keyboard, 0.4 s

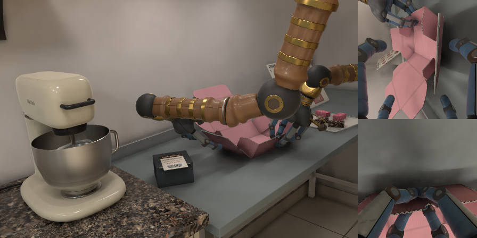R 349 453 1162, -41 89 22, -90 -43 7, 2, tips 0 -9 177, 10 0 179, 0 12 177, -12 1 177. L 92 357 1149, 75 43 50, 14 64 -76, 172, tips 0 96 179, 94 0 179, 0 -95 179, -94 0 179. Base. Camera 1351, -2 27 96, 100 8 0

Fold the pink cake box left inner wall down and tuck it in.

R> a2 r1 w21 q2 x2 index 0 1 1 L> d1 f8 w4 q2 x28 thumb 0 -9 0 index -16 0 0 middle 0 15 0 ring 16 0 0
